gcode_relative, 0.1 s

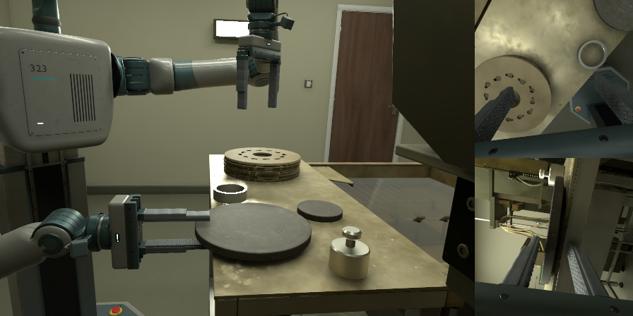R 601 35 9, 71 71 0, 0 0 -100, 45. L 497 341 234, 0 0 -100, 0 -100 0, 128. Camera 988 -344 272, -62 76 -22, 77 64 2

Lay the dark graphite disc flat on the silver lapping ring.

T1 G91 G1 X0.0 Y0.0 Z0.0 A0.0 B0.0 C0.0 S5.3
